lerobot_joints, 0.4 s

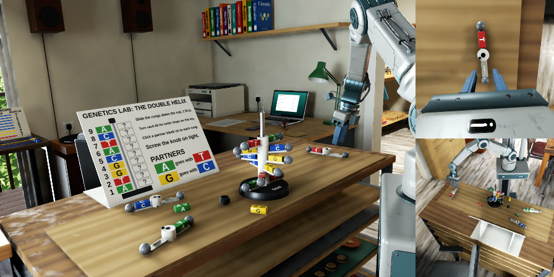R joints 59 49 -17 85 36 43 -75, 314 -576 71, 24 -10 -97, -35 -94 1, 36. Torso joints 584. Camera 182 803 401, 43 -88 -22, -90 -43 -6
{"j1.pos": 59.3, "j2.pos": 48.6, "j3.pos": -16.9, "j4.pos": 84.8, "j5.pos": 36.1, "j6.pos": 43.1, "j7.pos": -75.1, "grip.pos": 33, "t1.pos": 584.2}

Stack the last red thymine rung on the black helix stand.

{"j1.pos": 60.2, "j2.pos": 52.4, "j3.pos": -15.2, "j4.pos": 85.3, "j5.pos": 38.4, "j6.pos": 39.0, "j7.pos": -77.7, "grip.pos": 33, "t1.pos": 584.8}
